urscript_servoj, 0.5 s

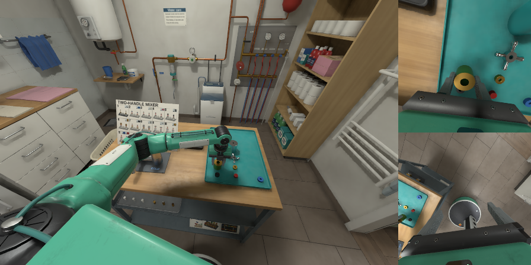R joints 100 83 -81 123 -79 105 -103, 420 -422 1141, 0 0 -100, -57 -82 0, 110. L joints 63 25 -76 90 66 -91 77, 599 87 863, 0 0 -100, 27 -96 0, 46. Torso joints 678. Base. Camera 135 28 1478, 71 26 -65, 35 -94 0
servoj([1.7384, 1.4492, -1.4092, 2.1515, -1.3711, 1.8265, -1.8049]) # right
rq_move(0) # right
servoj([1.0980, 0.4405, -1.3301, 1.5644, 1.1440, -1.5934, 1.3430]) # left
rq_move(149) # left
set_torso([0.678])
set_base([0.000, 0.000, 0.0000])

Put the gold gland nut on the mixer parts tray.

servoj([1.0977, 0.4440, -1.3291, 1.5646, 1.1444, -1.5928, 1.3402]) # left
rq_move(164) # left
